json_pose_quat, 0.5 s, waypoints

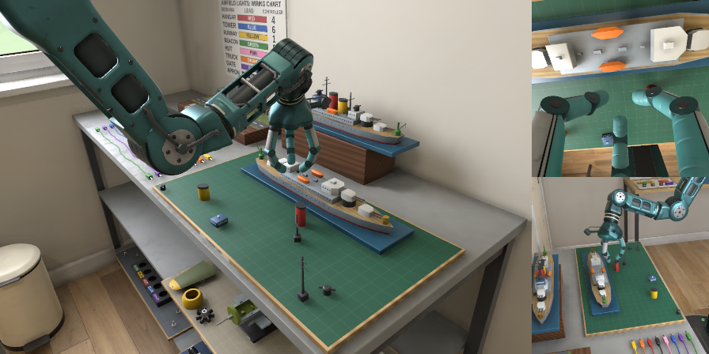R 534 89 122, 1 -1 -100, -57 -82 0, 33, tips 0 -24 152, 22 13 152, -21 12 152. Base. Camera 57 -527 491, 49 74 -46, 82 -57 -5
{"arm": {"position": [0.534, 0.089, 0.122], "rotation": [0.001, 0.954, -0.300, 0.004], "gripper": 0.033, "thumb": [0.000, -0.024, 0.152], "index": [0.022, 0.013, 0.152], "middle": [-0.021, 0.012, 0.152]}, "base": [0.000, 0.000, 0.000]}

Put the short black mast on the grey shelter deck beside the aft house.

{"arm": {"position": [0.461, -0.014, 0.105], "rotation": [0.002, 0.999, -0.044, -0.003], "gripper": 0.034, "thumb": [0.000, -0.025, 0.152], "index": [0.022, 0.012, 0.153], "middle": [-0.021, 0.013, 0.152]}}
